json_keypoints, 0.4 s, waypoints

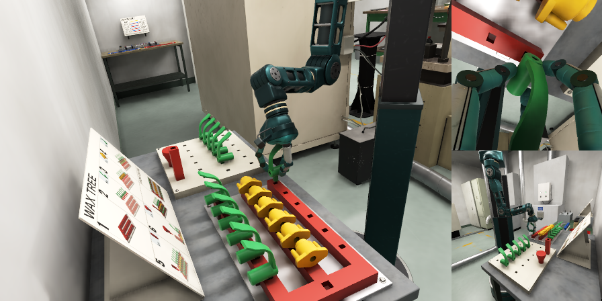R 173 329 935, 8 -5 -100, 72 -69 9, 36, tips 0 -23 154, 24 14 155, -24 14 155. Base. Camera -58 1035 1369, 43 -78 -44, -90 -43 -13
{"arm": {"points": [163.7, 334.8, 1054.9, 153.6, 348.4, 932.9, 193.4, 309.9, 938.0], "thumb": [0.0, -23.0, 154.0], "index": [23.8, 13.7, 155.2], "middle": [-24.1, 13.9, 155.1]}, "base": [0.0, 0.0, 0.000]}

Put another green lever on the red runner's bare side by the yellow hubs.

{"arm": {"points": [161.5, 336.2, 1044.6, 159.2, 343.4, 923.1, 188.7, 315.3, 927.8], "thumb": [0.0, -6.7, 147.3], "index": [17.0, 9.8, 153.1], "middle": [-18.0, 9.9, 153.2]}, "base": [-0.2, 0.0, 0.000]}
